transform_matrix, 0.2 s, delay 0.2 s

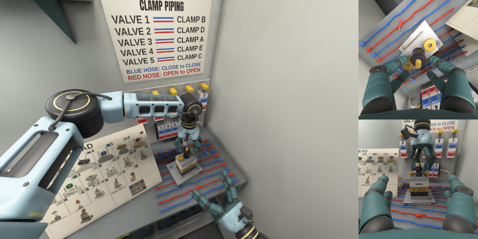R 357 -65 1011, 76 64 7, 64 -77 0, 112, tips 19 -66 131, 19 66 131, -19 66 131, -19 -66 131. L 501 33 1023, 0 0 -100, 7 100 0, 39, tips 19 28 131, 19 -28 131, -19 -28 131, -19 27 131. Base. Camera 138 13 1471, 77 12 -62, 16 -99 0
right matrix: -0.051 0.642 0.765 0.357 -0.045 -0.767 0.640 -0.065 0.998 -0.002 0.068 1.011; gripper: 0.112; thumb: 0.019 -0.066 0.131; index: 0.019 0.066 0.131; middle: -0.019 0.066 0.131; ring: -0.019 -0.066 0.131
left matrix: -0.998 0.068 -0.003 0.501 0.068 0.998 -0.002 0.033 0.002 -0.002 -1.000 1.023; gripper: 0.039; thumb: 0.019 0.028 0.131; index: 0.019 -0.028 0.131; middle: -0.019 -0.028 0.131; ring: -0.019 0.027 0.131
base: 0.000 0.000 0.000

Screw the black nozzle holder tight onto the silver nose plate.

right matrix: -0.051 0.642 0.765 0.357 -0.043 -0.767 0.641 -0.065 0.998 0.000 0.067 1.011
left matrix: -0.983 -0.182 -0.003 0.501 -0.182 0.983 -0.001 0.038 0.004 -0.001 -1.000 1.022; middle: -0.019 -0.027 0.130
